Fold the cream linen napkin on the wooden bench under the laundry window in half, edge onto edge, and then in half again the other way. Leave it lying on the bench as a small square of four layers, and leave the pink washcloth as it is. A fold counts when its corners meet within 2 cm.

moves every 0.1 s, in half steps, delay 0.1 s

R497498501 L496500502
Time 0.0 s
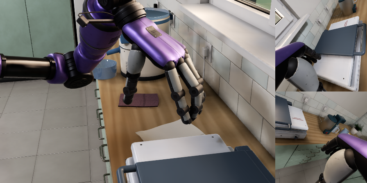C524 R434614350500600500581500442168t526482716i537682718m507683719r478684713l451681680e335545271 L511611476500600501418500558168t526519716i537318718m507317719r478316713l451319680e434616573

R496494502 L496494502
R498488503e508528495 L496486502e509476496
R498476503e511532497 L496476502e504462500
R496466502e510524499 L496466502e503452502
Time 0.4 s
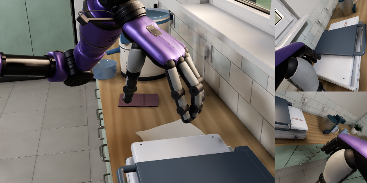C524 R434611351500600500581500442168t526481716i537682718m507683719r478684713l451681680e336548271 L511608476500600500418500558168t526519716i537318718m507317719r478316713l451319680e433613574

R497458501e507512500 L495458504e504446500
R497452501e506504502 L495452504e507438500
R499446502e505500503 L498446503e507434500
R496446502e505496503 L496446502e508436498
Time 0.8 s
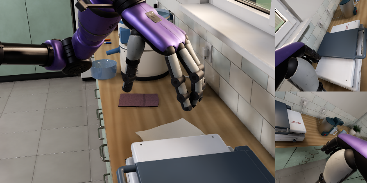C524 R434601350500600500581500442168t526481716i537682718m507683719r478684713l451681680e337546272 L510598476500600501418499558168t526519716i537318718m507317719r478316713l451319680e433600576

R498452503e503490502 L496450502e507444497
R498458503e503490502 L496458502e506452494
R498460503e502490501 L496460502e506454494
R499456502e502488501 L496456502e506450494
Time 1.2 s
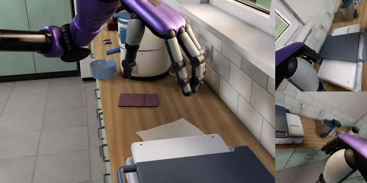C524 R434591351500600500581500442168t526481716i537682718m507683719r478684713l451681680e338541273 L511588476500600501418500558168t526519716i537318718m507317719r478316713l451319680e432589577

R496454502e502486501 L493454503e509446494
R496454502e502486501 L495454504e509448494
R498456503e502486501 L497456505e509448494
R499456502e501486503 L498456503e510448492
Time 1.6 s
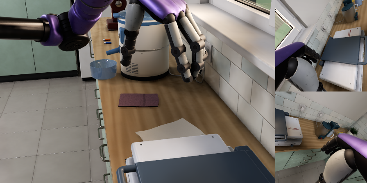C524 R434582350500600500581500442168t526481716i537682718m507683719r478684713l451681680e338536274 L510579476500600501418500558168t526519716i537318718m507317719r478316713l451319680e431579578

R497456501e501486503 L496456502e510450492
R496456502e501486503 L495456504e510450492
R496456502e501486503 L495460504e510454492
R498460503e501488503 L495460504e511456490
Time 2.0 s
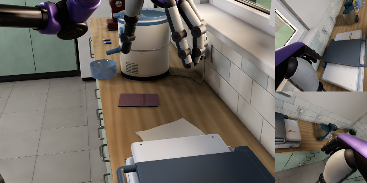C524 R434572350500600500581500442168t526481716i537682718m507683719r478684713l451681680e339531275 L510569476500600501418500558168t526519716i537318718m507317719r478316713l451319680e431568579

R499462502e501490503 L495462504e512456489
R497460501e501490503 L495462504e511454490
R496458502e502492504 L495462504e511454490
R495460504e504494505 L495460504e512452489
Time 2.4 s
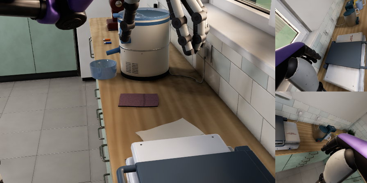C524 R434564350500600500581500442168t526481716i537682718m507683719r478684713l451681680e340527276 L510561476500600501418500558168t526519716i537318718m507317719r478316713l451319680e430559580

R498460503e503496507 L495462504e511452490
R498468503e503500507 L495468504e508456491
R498478503e503510507 L495478504e509466489
R496488502e503522507 L495488504e511478490
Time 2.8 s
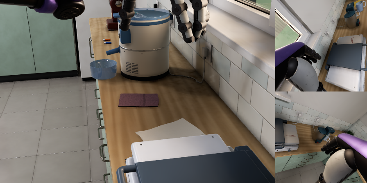C524 R434557350500600500581500442168t526481716i537682718m507683719r478684713l451681680e341525278 L511554476500600500418500558168t526519716i537318718m507317719r478316713l451319680e429551581

Re501524503
hold
hold
L494496506
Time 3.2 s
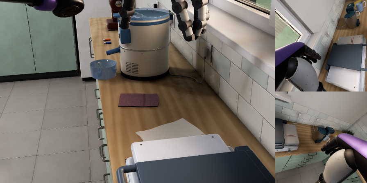C524 R434557350500600500581500442168t526481716i537682718m507683719r478684713l451681680e341527279 L511554476500600501418500558168t526519716i537318718m507317719r478316713l451319680e429550581

hold
Li499500500m500502500
R499498502 Li497500500m500526499r500514502l500503501
Li493500500m501580473r500565492l503535511
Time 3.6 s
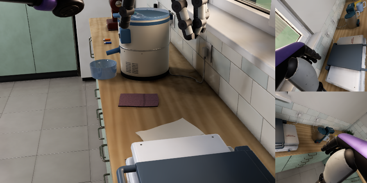C524 R434557350500600500581500442168t526481716i537682718m507683719r478684713l451681680e341527279 L510554476500600500418500558168t526518716i535318718m507326719r478320713l451321681e429550581

Li492500499m502591438r503606446l509588496
Li494500499m504565420r504586412l512604448
Lm503524445r503536421l507563419
Lr501504462l502517439
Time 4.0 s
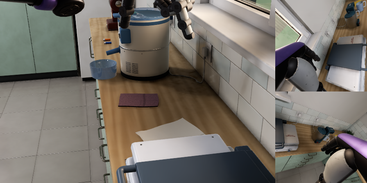C524 R434557350500600500581500442168t526481716i537682718m507683719r478684713l451681680e341527279 L510554476500600501418500558119t526519716i527323719m511423637r482430628l462434631e429550581

Lm500501493r501500490l501498475
Lr501500497l501499493
L494504506t500496501i499503500l501499496
L490522512500494500500t500489501i499511500e507522485
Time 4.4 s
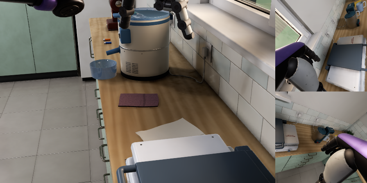C524 R434557350500600500581500442168t526481716i537682718m507683719r478684713l451681680e341527279 L510554476500600500418500558116t527517716i527327720m511424630r483430616l462432606e429550581

L483544520500488500500t500485501
L478560524500484500500t500487500i500505498
L477568526502482501500t500488500i500508499
L475574525502482504500t500487500i500511500
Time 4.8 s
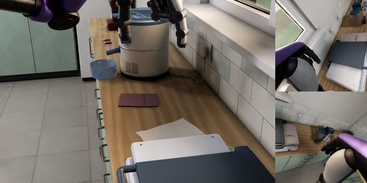C524 R434557350500600500581500442168t526481716i537682718m507683719r478684713l451681680e341527279 L508566482502600498412503547092t527499718i526338719m511424630r483430616l463432605e422567581

L472578525504482505500t500487500i500512500
L471586527507478504500t500488500i500512500
L471592531507476504500t500489500i500512500
L469594535505476503500t500490500i500512500
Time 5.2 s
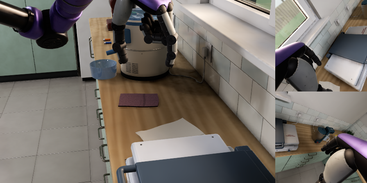C524 R434557350500600500581500442168t526481716i537682718m507683719r478684713l451681680e341527279 L502586490502600498404502528064t527481718i526357719m511424630r483430616l463432605e409583581

L470594536504476505500t500490500i500512500
L470594536504476505500t500490500i500512496
L471594534505476503500t500491500i500512489
L470596536505476503500t500491494i502512481
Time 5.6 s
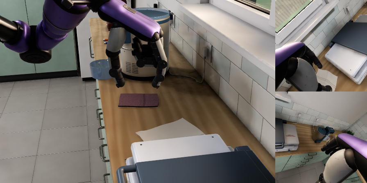C524 R434557350500600500581500442168t526481716i537682718m507683719r478684713l451681680e341527279 L497604497501600498401502512046t527470718i526373714m511424630r483430616l463432605e392597581

L470594536503476502500t500491488i501505489
L471594538503474502500t500493487i501503491
L471596538502474504500t499499496i500502496e460528492
L469596537502474504500t500498498i501502497e461526490
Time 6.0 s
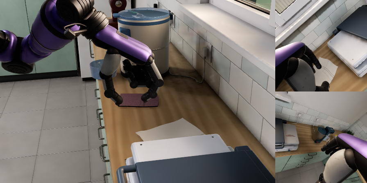C524 R434557350500600500581500442168t526481716i537682718m507683719r478684713l451681680e341527279 L491624505501600499400500492032t527461705i528380698m511424630r483430616l463432605e375607580

L474582531502478501500t502495493e472524487
L485544516t502494490e499512490
Lt501496496i500501499
L498496499t499497503i500506499m500500497r500499497l501500497
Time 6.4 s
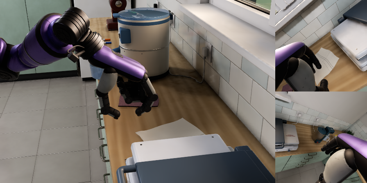C524 R434557350500600500581500442168t526481716i537682718m507683719r478684713l451681680e341527279 L488635510501600499402501482026t528455697i529381698m511424630r483430616l463432605e366610580

Lt500501502i499500500m500500501r500499500l501500500
L497500501502500501500t500500498i500501500m500500501
L499500502t501500496i500498501l500500501
L527514503500488500500t501499497i500499500
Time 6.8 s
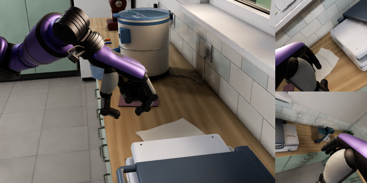C524 R434557350500600500581500442168t526481716i537682718m507683719r478684713l451681680e341527279 L488635509500600500402500482025t528455697i529382698m511424629r483429616l463432604e368610580

L563530504500472500500
L582540505500462500500
L581540503501462498500
L571538504503464495500
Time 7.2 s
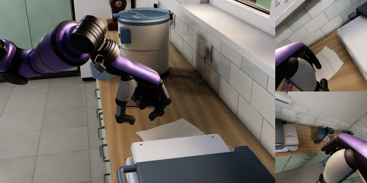C524 R434557350500600500581500442168t526481716i537682718m507683719r478684713l451681680e341527279 L504643510498600500409499458025t529454696i529381698m511424630r483429616l463432604e382614570

L563536504502464494500
L556538505502462494500
L550540503502462494500
L541540502503464492500
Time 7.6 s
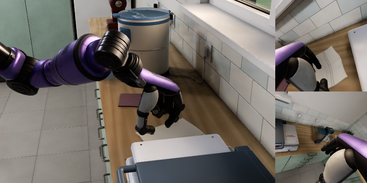C524 R434557350500600500581500442168t526481716i537682718m507683719r478684713l451681680e341527279 L518653511499600501427500432025t529454696i529381698m511424630r483429616l463432604e393618555

L531538500503464495500e549514427
L521538501503464495500
L513540501503464495500
L503542499502476497500
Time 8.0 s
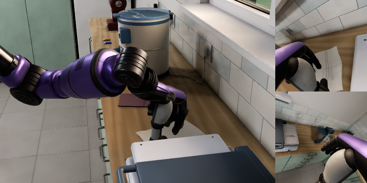C524 R434557350500600500581500442168t526481716i537682718m507683719r478684713l451681680e341527279 L522661511501600502446502416025t529454696i529381698m511424630r483429616l463432604e400622542

L498540499
L496540502
L496540502
L497528501
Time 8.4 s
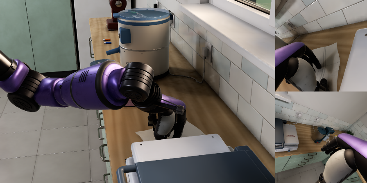C524 R434557350500600500581500442168t526481716i537682718m507683719r478684713l451681680e341527279 L523668511501600503449503414025t529454695i529382697m511424630r483429616l463432604e398624540

hold
Li500500501
Lt501501502
L494520501
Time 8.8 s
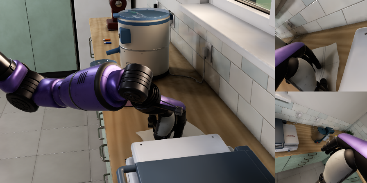C524 R434557350500600500581500442168t526481716i537682718m507683719r478684713l451681680e341527279 L523668511502600502449503414025t528454694i529382697m511424630r483429616l463432604e397624540

L485516502502506501500t501501502i500499502e506498499
L470510502502512501500t501502502
L453510503501518503500i499499502
L442510506499524502500t499503502
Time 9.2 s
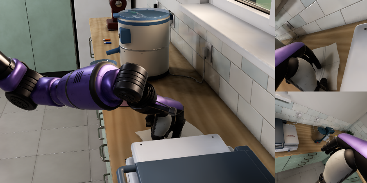C524 R434557350500600500581500442168t526481716i537682718m507683719r478684713l451681680e341527279 L518668511503600503442504419024t530453695i529381698m511424630r483429616l463432604e393624546

L433510505499526502500t498503502i499500501
L427512506499528502500t498503502
L423512506501528503500e446490551
L420512507500526504500t498504502e448486552
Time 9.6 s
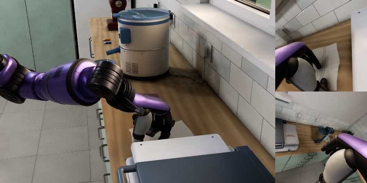C524 R434557350500600500581500442168t526481716i537682718m507683719r478684713l451681680e341527279 L505668512504600502427505432025t530453696i528381699m511424630r483429616l463432604e378622560

L420512507500526504500i500501499e449484548
L423512506501526503500e448482545
L430512506501526503500t498505501e454478542
L436512507501526503500e461476539
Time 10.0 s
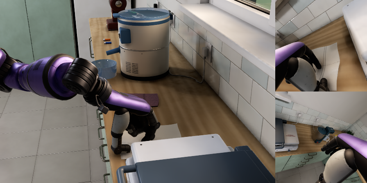C524 R434557350500600500581500442168t526481716i537682718m507683719r478684713l451681680e341527279 L490668512504600502415505448024t529453696i529381698m511424630r483429616l463432604e362617573

L446512506501522503500e473478532
L456510506501516503500t498505502
L470510502499510502500
hold
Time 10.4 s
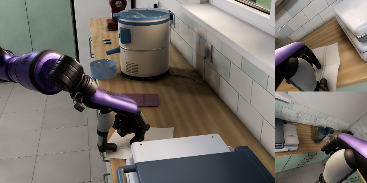C524 R434557350500600500581500442168t526481716i537682718m507683719r478684713l451681680e341527279 L482668513504600501408504460025t528454695i529381698m511424630r483429616l463432604e353612581

hold
hold
L490496501t499505503
L485482498
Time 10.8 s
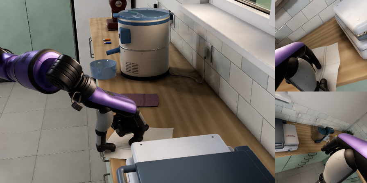C524 R434557350500600500581500442168t526481716i537682718m507683719r478684713l451681680e341527279 L481668513503600501408503460027t528456696i529381698m511424630r483429616l463432604e353611581

L476478485504494493500
L465482469510488485500t501497499
L451490450513484480500t501496498e512548444
L446496443515482476500e513554435
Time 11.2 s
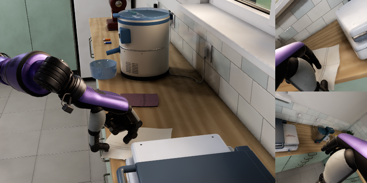C524 R434557350500600500581500442168t526481716i537682718m507683719r478684713l451681680e341527279 L475664507513599506413515453027t528456697i529381698m511424630r483429616l463432604e349616576

L454504452516486475500e508546442
L465512469518494476500
L475520484517498477500
L479526489515500476500
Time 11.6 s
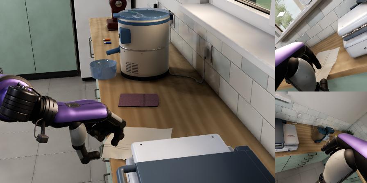C524 R434557350500600500581500442168t526481716i537682718m507683719r478684713l451681680e341527279 L469664501534592522423540450026t528455696i529381698m511424630r483429616l463432604e344622569

L484526492516502475500
L487524494517502473500e502514478
L492524497517502473500
L496522500517502473500
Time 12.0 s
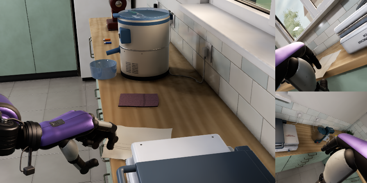C524 R434557350500600500581500442168t526481716i537682718m507683719r478684713l451681680e341527279 L468668500553578534434563458026t528455696i529381698m511424630r483429616l463432604e340624567

L502518504513500480500
L509510508509500486500
L518502516503502495500
L525496520
